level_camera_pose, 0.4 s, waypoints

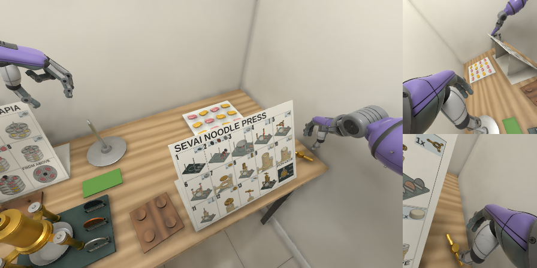R 408 514 432, 0 100 -1, 10 1 99, 52, tips 15 13 124, 24 80 125, 6 81 125, -10 40 66. L -356 258 352, 0 100 0, -77 0 -64, 52, tips 15 -13 125, 24 -80 125, 6 -80 125, -10 -40 66. Base. Head 0 48. Camera 622, 0 74 67, 100 0 0
R602629358500600499510501599052t500500500i500500500m500500500r500500500 L411565338500600500423500436052t500500500i500500500m500500500r500500500 B500500500 E500500

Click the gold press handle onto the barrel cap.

R602651359499600500511500599052m500499499r500500501 Li500501500
